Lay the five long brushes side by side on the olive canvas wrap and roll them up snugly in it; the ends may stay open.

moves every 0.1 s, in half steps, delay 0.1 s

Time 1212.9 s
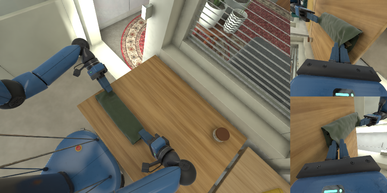C563 R509659286447554565471416546006e467621220 L471660338553554435449582526002e397621309

R503544497500500500497 L496544500
hold
hold
L500540500
hold
R500540500500500500504
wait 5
R499538497 L500538500503502499500
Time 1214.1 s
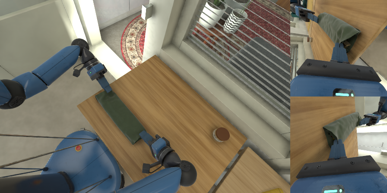C563 R510660286447554565471416546002e468621220 L471660338553554435449582526001e397621309

R499536497 L497536501504504495500
R499534497503500499500 L496536500504504495500
R499534497 L496534500504504495500
R497532497501498498500 L496532499
R495532496 L494532498501502496500
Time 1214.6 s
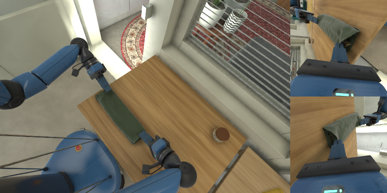C563 R509659285447554566470416545002e467622220 L470659338553554435452583530001e396621309

R494532493 L493532497504504495500
R492532493503498499500 L491532494504504495500
R490536492 L488534493504504495500
R489540489 L486536492504504495500
R489542489501500498500 L488538493504504495500
